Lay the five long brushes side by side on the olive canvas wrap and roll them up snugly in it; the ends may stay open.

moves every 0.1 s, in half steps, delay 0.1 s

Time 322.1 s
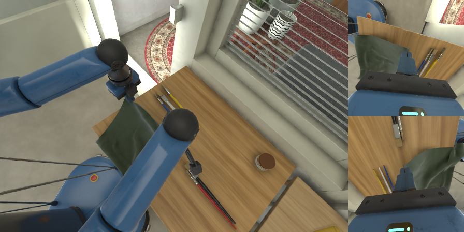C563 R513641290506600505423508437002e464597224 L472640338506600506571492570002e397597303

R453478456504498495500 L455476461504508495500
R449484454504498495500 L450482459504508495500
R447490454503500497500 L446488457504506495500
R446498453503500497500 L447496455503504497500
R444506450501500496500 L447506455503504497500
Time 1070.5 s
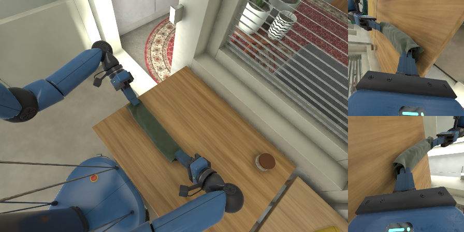C563 R516659292447554565476417550002e475620224 L476659344553555435454583532002e401620315

R500540500500500500514 L500540500500500500515
R497536501500500500507 L500538500500500500507
R497534503500500500510 L503534499501502498510
R497536503501498498500 L503534497503502497500
R499538502504496495500 L501536498504504495500
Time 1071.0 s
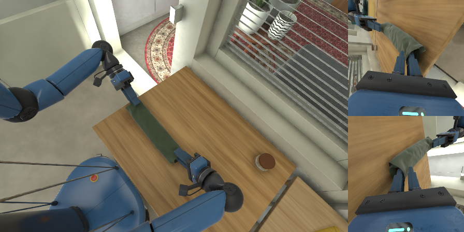C563 R516659293447554565476417550015e475620224 L476658344553555435455583533016e401620315

R503538497507494494500 L497540503504506495500
R508540490505494493500 L493540508505506493500
R513540484504496495500 L487540512505504493500
R515540478504496495500 L483538517504504495500
R517538474505496493500 L477536521506504496500
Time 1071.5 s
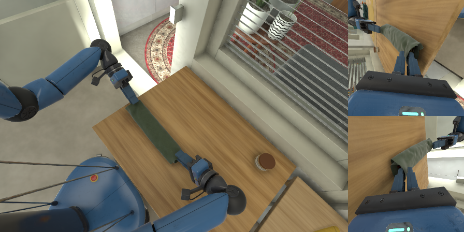C563 R518659290447554565470416545012e476620223 L474658345553554435461584538012e401620316

R517536474506494491506 L476536523507506494506
R514536482510488487500 L483538517511512487500
R506538490513482479513 L493538508517516483512
R505538493514482475500 L496538505520518482500
R505536493516482476516 L496536505523520481516
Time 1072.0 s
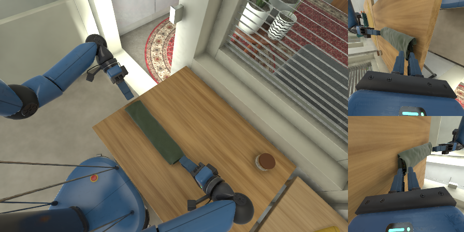C563 R521658285447556564454418533022e478620223 L470657350553556436475582551022e400620317

R502536494516480476500 L496536505523520481500
R502538494514480475507 L495538502521520480506
R502540494513480477500 L497538503521520480500
R502540494513480477506 L496538505520520482507
R504538495515480478500 L496536505520520482500
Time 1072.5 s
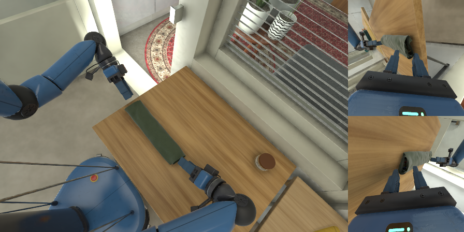C563 R522658284448558563432428511043e477620223 L469656351551559438501572569043e400620317

R502536494516480476506 L496536505520520482506
R503536493514480475500 L494538504520520482500
R503538493513480477506 L495540502520520482506
R503542497515480478500 L495542502520520482500
R503542499515478478506 L497542501518522481506
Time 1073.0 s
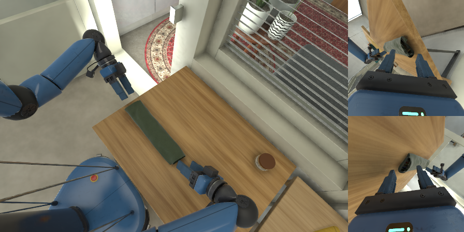C563 R523658282450561561418445487056e477620222 L468656352550562440527555579056e400620317

R501542496513478477500 L497544501518522481500
R501544496513480477506 L499544504520520482506
R501544496515480478500 L497544503520520482500
R501544498515478478506 L497544501518522481506
R501544498513478477500 L499544502518522481500
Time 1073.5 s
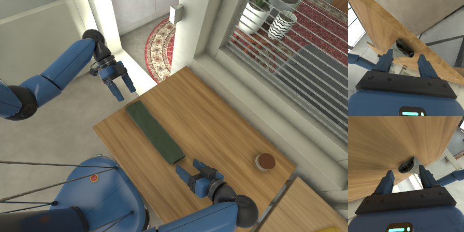C563 R524659281451563560413467464073e477620222 L467657352549564441551533579073e400620316

R503544499513478477506 L499542502520522482506
R503544499514478480500 L497542501520522482500
R501544496514478480506 L497544501518522481506
R501544496513478477500 L497546503517522483500
R501544498513480479500 L499544504517520485500
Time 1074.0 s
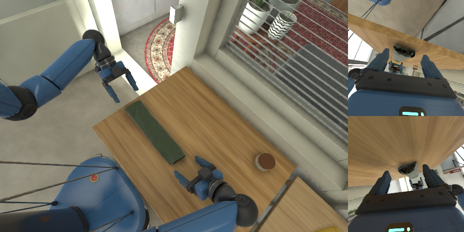C563 R525660281452566558419491442086e477620222 L466658352548566442571509569086e400620316

R500542500507488488500 L499542502511512489500
R500540500
hold
hold
R498536499494508509494 L501538498493490508494
R497534501488518519488 L503536497485482516488
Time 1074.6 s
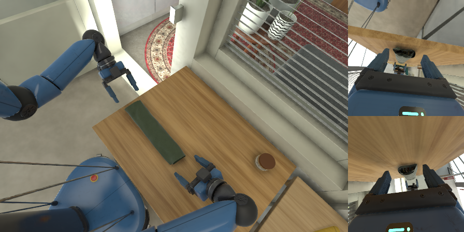C563 R525661281453567557423500436086e477620222 L466658353548567443577500564086e400620316

R499534504487524523500 L503536497482478519500
R499536504487524523492 L501536498480478518482
R499536502487522523500 L501534498480478518500
R499534502485522522494 L501534498482478519494
R499534502486522520500 L501534498482478519500
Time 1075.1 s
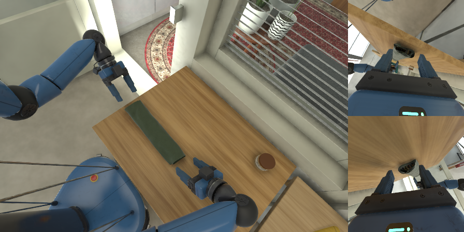C563 R524659281451564559414477454068e477620222 L467657352548565441561523576068e400620317

R497534501487520521494 L501534496480478518494
R500536500487520523500 L503534497481478516500
R500536500485522522494 L503534497482478519494
R500536500485522522500 L501536496482480519500
R497536501485520522496 L501536496480480518495
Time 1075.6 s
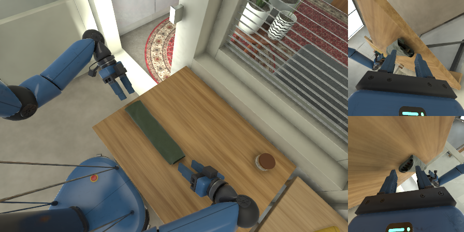C563 R524658281450562560414454477050e477620222 L467656352550563440538546580050e400620316

R497538503487520523500 L503538497480478518500
R496540505487522523496 L504540495480480518496
R496540505486520525500 L503542493480480518500
R496540505484520524495 L502542494480480518496
R496542505485520522500 L504542495480480518500
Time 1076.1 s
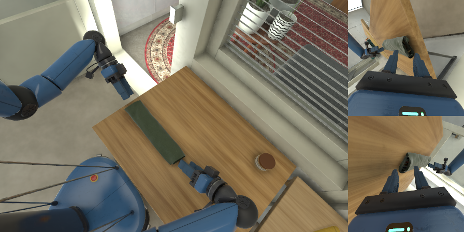C563 R523658282449559562425434501042e477620222 L468656351551560439512565575041e400620316

R496542505487520523496 L504542495479480520496
R496542505486520525500 L504542495479480520500
R496540505486520525496 L504542495480480518495
R496540505484518524500 L505542493480480518500
R497542503484518524495 L503542493479482520496
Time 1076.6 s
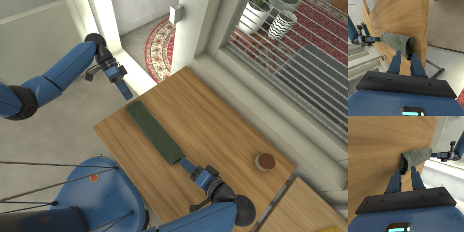C563 R522658284448556564444421524029e477620223 L469657349552558437486579560028e400620316

R499542504487520523500 L502542494479482520500
R496542505487518523500 L504542495480482518500
R493542506490510513500 L505544493487488510500
R493542508 L506544491
R493542508 L506544490
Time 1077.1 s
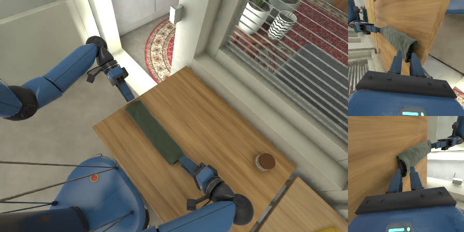C563 R521658285447554565465416541024e477620223 L470658348553555435465584542024e400620316

R493540508 L506544490
R496540505
hold
L500540500
hold
R497540501
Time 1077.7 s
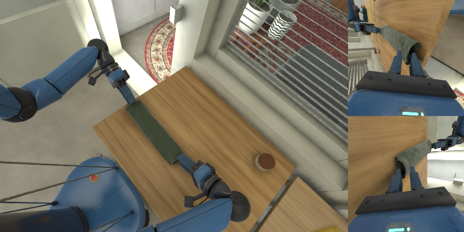C563 R519659287447554565465416542024e477620223 L472659346553555435465584542024e400620315

R496538505 L504540495
R494538509 L508542490
R493538508 L509542488
R492540510 L508540490
R492538510 L507540492
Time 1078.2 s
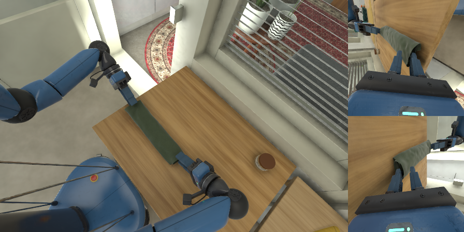C563 R518658289447554565465416542024e476620223 L473659344553555435465584542024e400620315

R493538508500500500496 L507538494500500500496
R493536506 L504536495
R495536507 L503536497
R495536507502500501506 L504536495500500500506
R495536507502500501496 L505536493500500500496
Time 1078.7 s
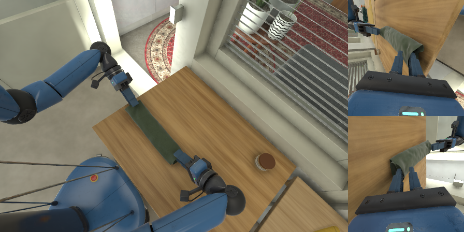C563 R516658291447554565465416542020e475620223 L475659343553555435465584542020e400620314

R494538504 L502536494
R497540503 L501536496
R497540501500500500506
L501540498
hold
hold
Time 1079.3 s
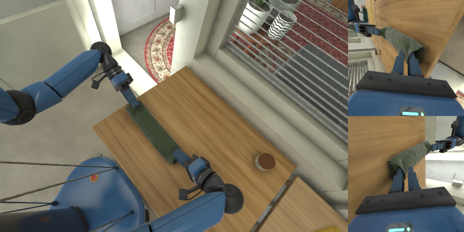C563 R515658292447554565465416541016e474620223 L475658341553555435465584542016e400621313

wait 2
R502542501500500500495 L499542502500500500494
R502544501500500500492 L499542502500500500491
R501544498 L499544502
R501544496500500500493 L499544502500500500484
R501544496 L499544502
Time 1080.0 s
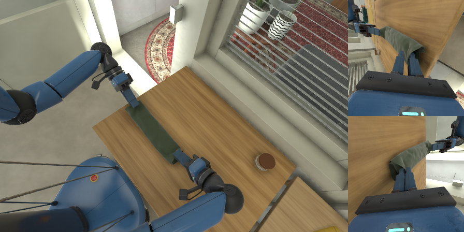C563 R516658292447554565465416541002e474620223 L475659342553555435465584542012e400620313

R501544498 L497544501
hold
hold
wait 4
R501538498 L500538500
R499538497 L497538501
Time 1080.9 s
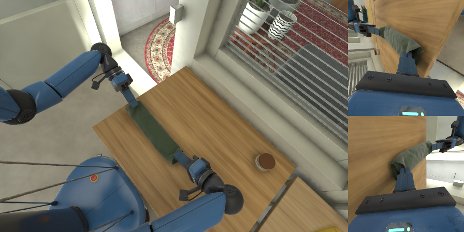C563 R516659291447554565465416541002e475620223 L475660342553555435465584542001e400620314

R497538497 L496538500
R498538495 L494538498
R498538495 L494536498
R498538495 L494536498
R496536494 L493536497
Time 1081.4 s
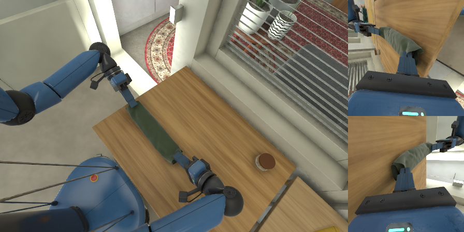C563 R515659290447554565465416541002e474620223 L474659342553555435465584542001e399621313

R495536491 L490536494
R493536491 L488536493
R493534491 L488534493
R490534492 L490534494
R490534492 L490534492
